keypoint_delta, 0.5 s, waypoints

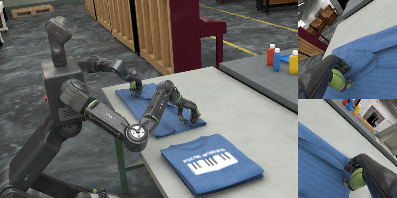R 111 784 1569, 1 100 1, 93 -1 36, 26, tips 15 26 124, 21 67 126, 4 67 126, -13 68 121, -28 70 109. L -144 783 1956, -1 100 0, -65 -1 -76, 27, tips 15 -26 124, 21 -68 125, 4 -68 125, -13 -68 122, -28 -70 109. Base. Camera 1611, -4 39 92, 100 9 0

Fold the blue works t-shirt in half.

R473490489496501499504501502t500500500i500501499m500500500r500500500l501500500 L483489477503500503497500496t500500500i500500500r500501500l500500500
